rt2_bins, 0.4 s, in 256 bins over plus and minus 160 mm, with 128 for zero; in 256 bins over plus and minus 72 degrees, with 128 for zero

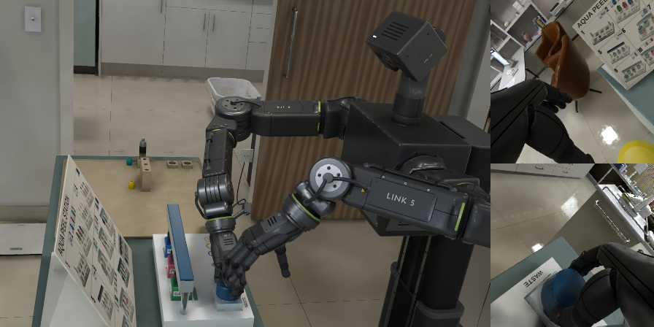R 427 88 88, 1 -2 -100, -21 98 -2, 45, tips 13 11 105, 20 69 105, 6 69 105, -8 33 51, -18 33 46. L 452 344 290, 0 0 -100, -100 0 0, 81, tips 13 10 103, 18 -89 104, 3 -90 105, -11 -90 102, -24 -88 86. Base. Camera 710 1142 836, -24 -89 -39, -97 21 11

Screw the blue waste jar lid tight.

0 127 128 127 128 128 61 159 128 128 128 128 128 128 128 128 128 128 128 127 128 128 127 128 128 128 128 128 128 0 128 128 128 128 128 128 128 128 128 128 128 128 128 128 128 128 128 128
